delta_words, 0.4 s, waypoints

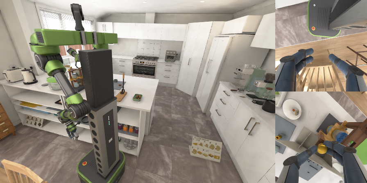R -815 444 1633, -1 100 0, -88 -1 -47, 17, tips 0 -17 143, 12 15 145, -12 19 146. L -527 835 736, 0 100 0, 86 0 -51, 40, tips 0 29 145, 12 -28 146, -12 -28 146. Base. Camera 1675, 2 44 90, 100 -4 0

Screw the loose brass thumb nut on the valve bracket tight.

R right 1 down 4 ccw 38 open 8t500497500i500504500m500504500 L right 0 open 1t500500500i500501500m500501500 B500500500
